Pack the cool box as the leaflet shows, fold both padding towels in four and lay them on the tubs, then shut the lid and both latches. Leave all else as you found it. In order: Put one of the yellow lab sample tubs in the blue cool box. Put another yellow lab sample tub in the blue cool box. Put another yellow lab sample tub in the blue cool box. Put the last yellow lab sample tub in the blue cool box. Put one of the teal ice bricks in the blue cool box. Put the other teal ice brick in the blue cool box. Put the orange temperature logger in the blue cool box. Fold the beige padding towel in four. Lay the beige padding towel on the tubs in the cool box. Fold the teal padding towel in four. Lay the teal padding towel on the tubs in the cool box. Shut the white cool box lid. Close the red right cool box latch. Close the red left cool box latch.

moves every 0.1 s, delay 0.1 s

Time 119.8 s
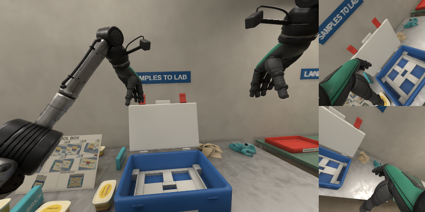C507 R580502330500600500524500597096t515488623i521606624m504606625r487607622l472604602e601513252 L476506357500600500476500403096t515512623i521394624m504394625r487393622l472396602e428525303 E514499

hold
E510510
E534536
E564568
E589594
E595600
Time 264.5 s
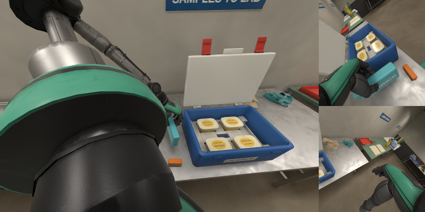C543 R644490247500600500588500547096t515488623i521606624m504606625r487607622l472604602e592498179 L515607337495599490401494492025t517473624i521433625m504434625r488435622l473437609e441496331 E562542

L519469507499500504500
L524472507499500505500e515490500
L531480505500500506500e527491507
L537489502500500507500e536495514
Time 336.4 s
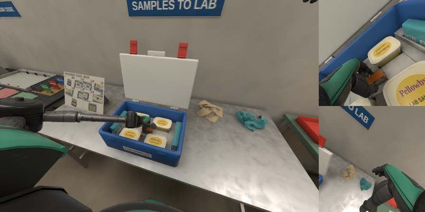C541 R596491338500600500534500594096t515488623i521606624m504606625r487607622l472604602e602498252 L479640355501600500470500405016t515475625i515433626m506455563r490457556l478458551e401553302 E520540

Lm500500506l501501503
Lm500499506r500501503
Lm500499504r500500502l501501503
Lr500500502
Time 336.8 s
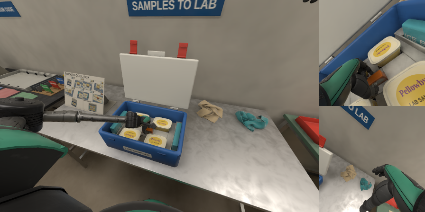C541 R596491338500600500534500594096t515488623i521606624m504606625r487607622l472604602e602498252 L479640355501600500470500405022t515479624i515428626m506457571r490459563l479460556e401553302 E520540

Lm500500502r500500502
Lr500500502l500500502
hold
Lr500501501
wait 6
L500492499
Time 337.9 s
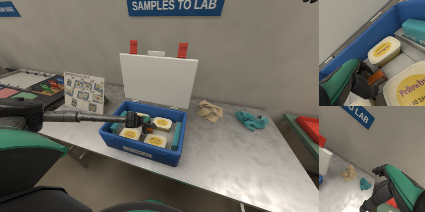C541 R596491338500600500534500594096t515488623i521606624m504606625r487607622l472604602e602498252 L479640355501600500470500405022t515479624i515428626m507457574r490460566l479461560e401553302 E520540

L499483499
L499472500
L499465501
L500462500500499500500
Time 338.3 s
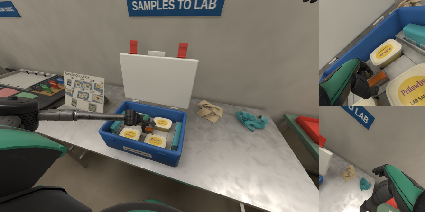C541 R596491338500600500534500594096t515488623i521606624m504606625r487607622l472604602e602498252 L479634355501600500470500405022t515479624i515428626m507457574r490460566l479461560e399551301 E520540

L501462497
L502462494
L502462492
L501463491500499501500
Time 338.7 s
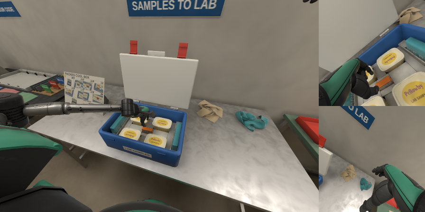C541 R596491338500600500534500594096t515488623i521606624m504606625r487607622l472604602e602498252 L479618354501600500471500404022t515479624i515428626m507457574r490460566l479461560e395546298 E520540

L501465490
L501472491
L501481492
L501490496
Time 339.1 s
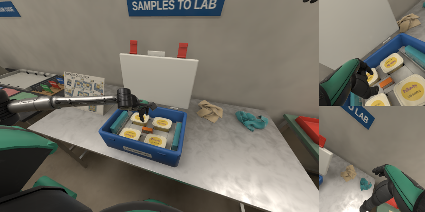C541 R596491338500600500534500594096t515488623i521606624m504606625r487607622l472604602e602498253 L479604350500600501472501404022t515479624i515428626m507457574r490460566l479461560e393542296 E520540

hold
hold
L500500500
hold
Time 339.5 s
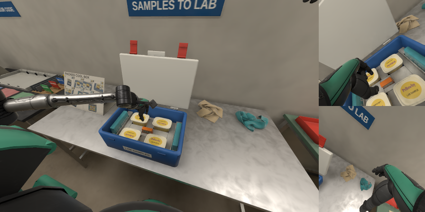C541 R596491338500600500534500594096t515488623i521606624m504606625r487607622l472604602e602498252 L480602349500600500472500404022t515479624i515428626m507457574r490460566l479461560e392542296 E520540

B501495500
B502487501
B503477503
B503467504
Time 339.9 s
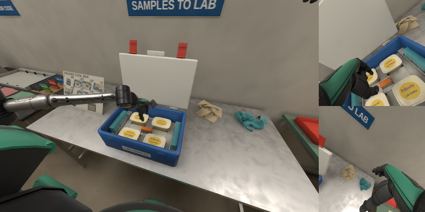C541 R595490338500600500534500594096t515488623i521606624m504606625r487607622l472604602e602498252 L480602349501600500472500404022t515479624i515428626m507457574r490460566l479461560e393542296 E520540

B504458504
B506451504
B507445505
B507441506
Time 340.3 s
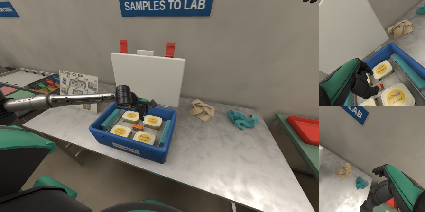C541 R596490338500600500534500594096t515488623i521606624m504606625r487607622l472604602e599498253 L480602349500600500472500404022t515479624i515428626m507457574r490460566l479461560e390542297 E520540

B507438506
B508436506
B508435506
B507438506
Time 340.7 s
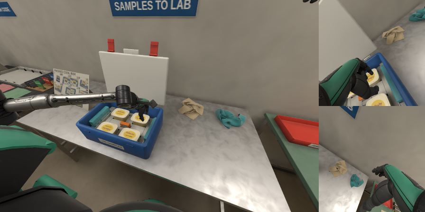C541 R596490338500600500534500594096t515488623i521606624m504606625r487607622l472604602e599498253 L480602349500600500472500404022t515479624i515428626m507457574r490460566l479461560e390542297 E520540

B506441506
B506446506
B506452505
B505461504
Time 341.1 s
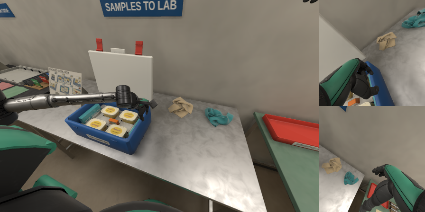C541 R596491338499600500534500594096t515488623i521606624m504606625r487607622l472604602e598498253 L479602349500600500472500404022t515479624i515428626m507457574r490460566l479461560e389542297 E520540

B504469503
B502479502
B501489501
hold
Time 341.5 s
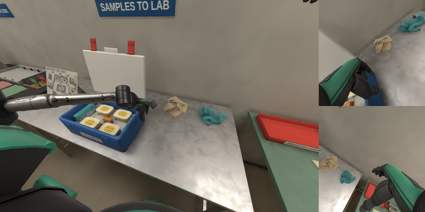C541 R596491338499600500534500594096t515488623i521606624m504606625r487607622l472604602e600498253 L479602349500600500472500404022t515479624i515428626m507457574r490460566l479461560e391542296 E520540

hold
hold
hold
hold
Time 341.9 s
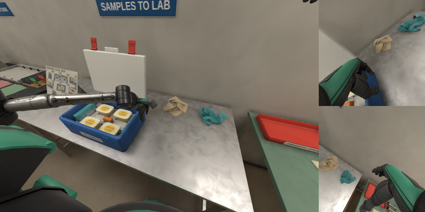C541 R595490338500600500534500594096t515488623i521606624m504606625r487607622l472604602e602498252 L480602349500600500472500404022t515479624i515428626m507457574r490460566l479461560e393542296 E520540

hold
hold
hold
hold
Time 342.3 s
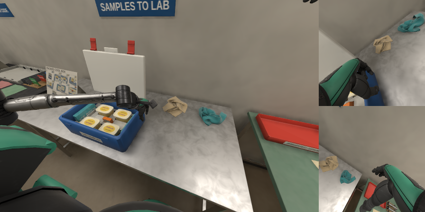C541 R596491338500600500534500594096t515488623i521606624m504606625r487607622l472604602e601498253 L479602349500600500472500404022t515479624i515428626m507457574r490460566l479461560e392542296 E520540

hold
R501501500
R501505500e500505500 L501505500e500510499
R501513500e501513501 L500513500e500521499
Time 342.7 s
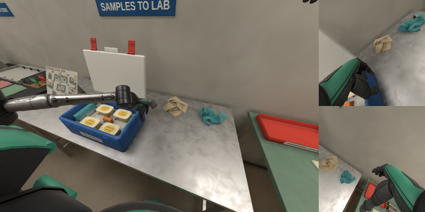C541 R596491338500600500534500594096t515488623i521606624m504606625r487607622l472604602e602498252 L480602349500600500472500404022t515479624i515428626m507457574r490460566l479461560e392542296 E520540

R500521501e502522502 L499522500e499532499
R500526502e503526502 L500525500e499535499
R500530501e506529502 L500530500e500536499
R500528500e505528502 L501528500e500533500
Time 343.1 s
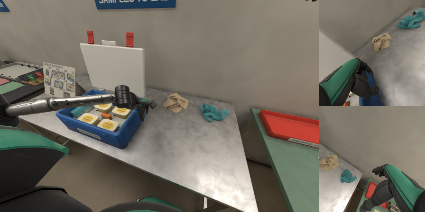C542 R595492337500600500534500594096t515488623i521606624m504606625r487607622l472604602e602497251 L479603347500600500472500404022t515479624i515428626m507457574r490460566l479461560e392544294 E520540

R500524500e503525503 L500524500e500530500
R500521499e502523503 L500521500500500500500e500529501
R500522499e503525503 L499523500e500530500
R499522499e504525504 L500523500e500530500
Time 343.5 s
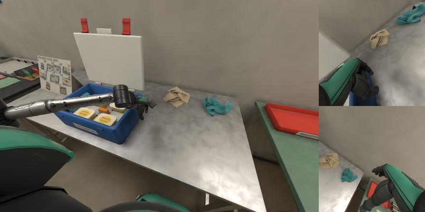C543 R594491334500600500534500594096t515488623i521606624m504606625r487607622l472604602e603498249 L478602345500600500472500404022t515479624i515428626m507457574r490460566l479461560e390546291 E520540

R499519499e502522504 L500519499e499528500
R500511498e499517504 L500511499e499524500
R500503498 Le500515500
R499498498 L500499500
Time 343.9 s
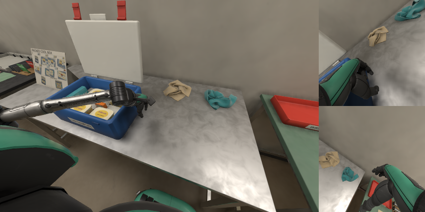C545 R593488330500600500534500594096t515488623i521606624m504606625r487607622l472604602e603497247 L477599341500600500472500404022t515479624i515428626m507457574r490460566l479461560e389547288 E520540

hold
hold
hold
hold
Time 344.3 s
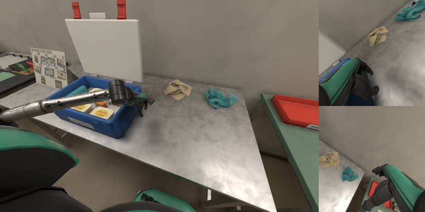C545 R593487330500600500534500594096t515488623i521606624m504606625r487607622l472604602e603497248 L477599342500600500472500404022t515479624i515428626m507457574r490460566l479461560e389549288 E520540

Lt500504501i500494501m499499505r500500502
Lt500515502i500483502m498494524r500503513l501502506
Lt500525500i503474500m497470544r498486542l500498528
Lt501527498i505475498m500447544r495453553l496473547
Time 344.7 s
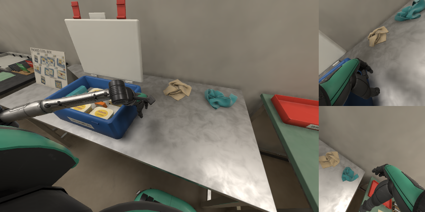C545 R593488330500600500534500594096t515488623i521606624m504606625r487607622l472604602e603497248 L477599342500600500472500404037t515488626i518415628m503456589r490463574l479462563e389549288 E520540

Lt501520497m503446528r497440541l493443539
Li502492498m499468508r499448515l493441516
Lt500504499m499483500r501476500
Lm498491499r501487498l499484494
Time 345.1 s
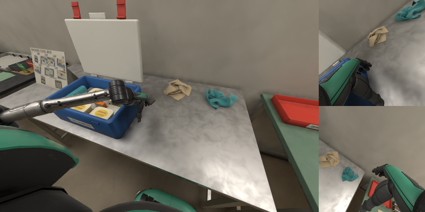C545 R593488330500600500534500594096t515488623i521606624m504606625r487607622l472604602e603497248 L477599342500600500472500404096t516512623i521395624m506401626r487402623l472407607e389549288 E520540

L502499501t499497501i500506501m499503499r500500499l500512503
L510498505t500491501i500512501m499511499r500508499
L519496511t500489501i500512501m500512500r500511500l500505503
L529494518500499500500t500489500i500512500m500512500r500511500l500500501
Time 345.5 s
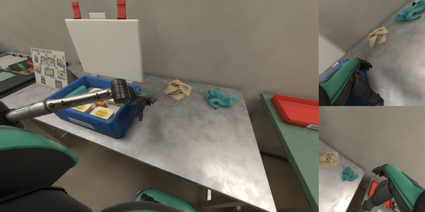C545 R593488330500600500534500594096t515488623i521606624m504606625r487607622l472604602e603497248 L479598343500600500472500404088t515506624i521403625m504404625r487403622l472414609e390550289 E520540

L535493523t500488500i500512500m500512500r500512500l501505500
L538493526t500487500i500512500m500512500r500512500l501513501
L538495527501499500500t500487500i500512500m500512500r500512500l500511500
L538498528t500489500i500506500m500505500r500506500l500504500
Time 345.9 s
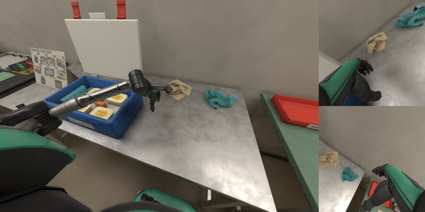C545 R593488330500600500534500594096t515488623i521606624m504606625r487607622l472604602e603497248 L493596353500600499473499404059t515492624i521418625m504418625r487417622l473420609e404561299 E520540

L536500529501499500500t500491500i500505500m500505500r500505500l500502500
L534501532501498500500t500497500i500503500m500503500r500504500
L532502536501497500500t500497500i500503500
L530504538501496500500t500498500i500503500m500501500e541497514
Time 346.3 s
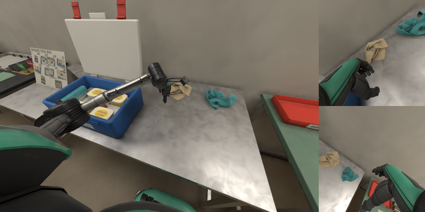C545 R593488330500600500534500594096t515488623i521606624m504606625r487607622l472604602e603497248 L508596365500600500475499403043t515482624i521424625m504425625r487424622l473423609e422565308 E520540

L529506538501496500500t500492499i500505499m500502500e541494512
L528507539501496499500t500498500i500501500m500501500e542494510
L527510539501496499500t500501500i500499500e544494508
L524514539501495499500m500499500e544492505
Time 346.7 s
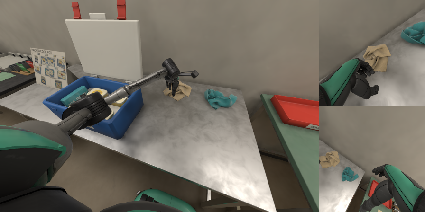C545 R593488330500600500534500594096t515488623i521606624m504606625r487607622l472604602e603497248 L520599381500600499480499402036t515478624i521428625m504426625r487425622l473423609e440563314 E520540

L521519537502495500500
L516528532502496500500
L512533526
L506532517
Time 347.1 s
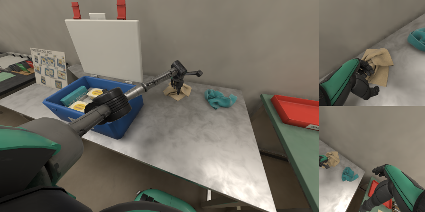C545 R593488330500600500534500594096t515488623i521606624m504606625r487607622l472604602e603497248 L528608395499600499486499401040t515481624i521426625m504425625r487425622l473423609e459560315 E520540

L501526509
L498515504
hold
L499501501
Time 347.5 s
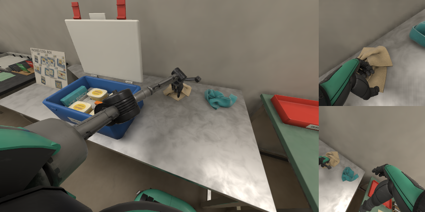C545 R593488330500600500534500594096t515488623i521606624m504606625r487607622l472604602e603497248 L530616399500600500486500401040t515481624i521426625m504425625r487425622l473423609e467560313 E520540

hold
R500500500
hold
hold
hold
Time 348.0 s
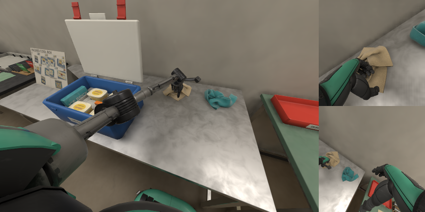C545 R593488330500600500534500594096t515488623i521606624m504606625r487607622l472604602e603497248 L530617399500600500486500401040t515481624i521426625m504425625r487425622l473423609e467560312 E520540

L500501499
L500502499
L500504499
L500505499
L500506498
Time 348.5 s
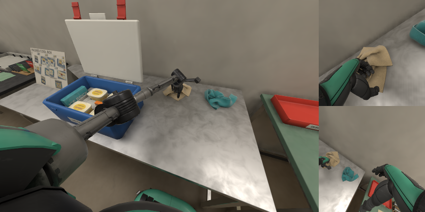C545 R593488330500600500534500594096t515488623i521606624m504606625r487607622l472604602e603497248 L530618399500600500486500401040t515481624i521426625m504425625r487425622l473423609e467561312 E520540

L500506498
L499506499
L500506500
L500506500
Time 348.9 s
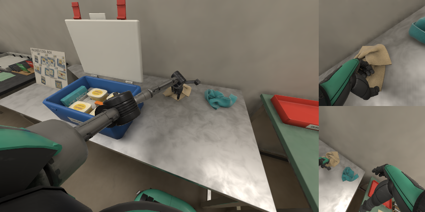C545 R593488330500600500534500594096t515488623i521606624m504606625r487607622l472604602e603497248 L529621398500600500486500401040t515481624i521426625m504425625r487425622l473423609e468562312 E520540

L500506500
L500506500
L500499500
hold
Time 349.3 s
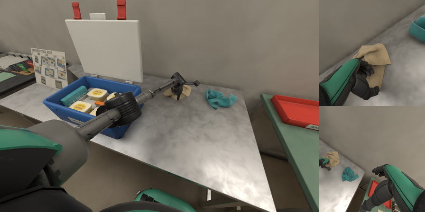C545 R593488330500600500534500594096t515488623i521606624m504606625r487607622l472604602e603497248 L530622399500600501486501401040t515481624i521426625m504426625r487426621l473423609e469562312 E520540

Lm500500501
hold
Lr500499500
Lm500499501
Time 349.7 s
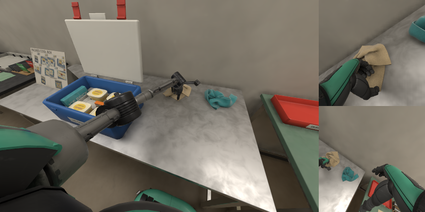C545 R593488330500600500534500594096t515488623i521606624m504606625r487607622l472604602e603497248 L529621398500600501486500401040t515481624i521426625m504426625r487426622l473423609e468562312 E520540

L500501499
hold
L500502500
L500503500
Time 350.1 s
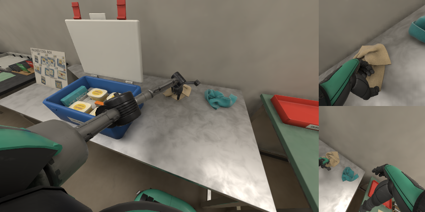C545 R593488330500600500534500594096t515488623i521606624m504606625r487607622l472604602e603497248 L530621398500600501486501401040t515481624i521426625m504426626r487425621l473423609e468562312 E520540

Lm500499500
hold
L500503500r501499500
hold
hold
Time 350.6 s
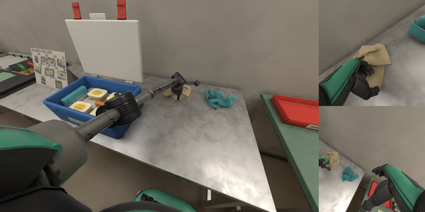C545 R593488330500600500534500594096t515488623i521606624m504606625r487607622l472604602e603497248 L530622398500600501486501401040t515481624i521426625m504426625r487425621l473423609e469562312 E520540

hold
L500500499499501500500
L500498498499503499500r500499501
L500495498499506499500r499499501
L500493498499509499500
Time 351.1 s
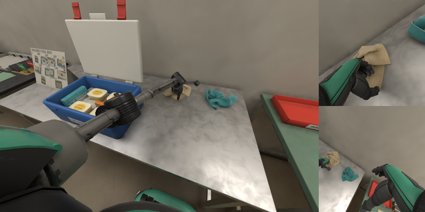C545 R593488330500600500534500594096t515488623i521606624m504606625r487607622l472604602e603497248 L530621398500600501484501401040t515481624i521426625m504425626r488425621l473423609e467562312 E520540

L501494498499512500500m499500499
L503497498499514500500m500500499
L504499499500515500500r500501499
L505499499500515500500
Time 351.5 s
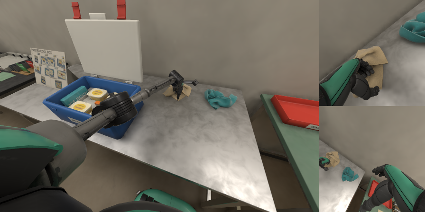C545 R593488330500600500534500594096t515488623i521606624m504606625r487607622l472604602e603497248 L530619397500600499469499405040t515481624i521426625m504425625r487424622l473423609e464563312 E520540

L504500499500513500500m500501500
L504499499500510499500
hold
hold
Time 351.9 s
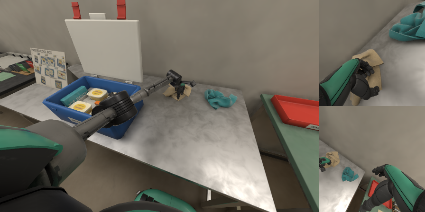C545 R593488330500600500534500594096t515488623i521606624m504606625r487607622l472604602e603497248 L532619397500600499452500412040t515481624i521426625m504426625r487425621l473423609e464562313 E520540

hold
L500501500
L500503500
L500504500
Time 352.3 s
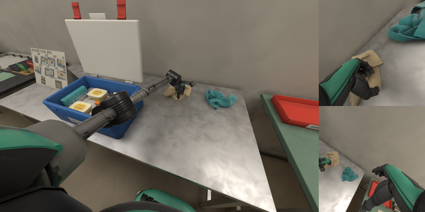C545 R593488330500600500534500594096t515488623i521606624m504606625r487607622l472604602e603497248 L532620397500600499451500413040t515481624i521426625m504426625r487425621l473423609e464562313 E520540

L500505500
L500505500
L500506500
L500507500
